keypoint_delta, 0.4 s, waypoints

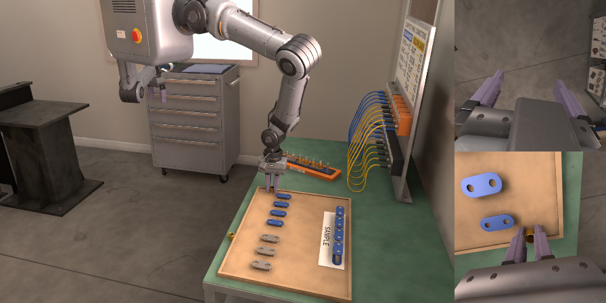R 150 671 1155, 0 100 0, -95 0 31, 18. L -397 531 1916, 0 100 0, 73 0 -68, 94. Base. Camera 1539, -1 41 91, 100 2 0

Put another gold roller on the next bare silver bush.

R502452505484501507518501493 B500500500
